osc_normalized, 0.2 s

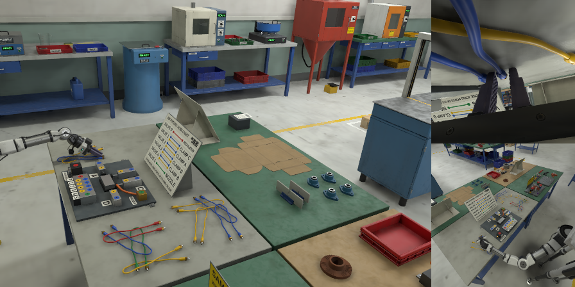R 853 426 15, 78 -11 -61, 14 99 0, 18. Base. Camera 759 -1545 1003, 34 84 -43, 93 -35 5

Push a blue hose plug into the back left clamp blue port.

[0.000, 0.000, 0.003, -0.005, -0.002, -0.002, 0.99, 0.000, 0.000, 0.000]
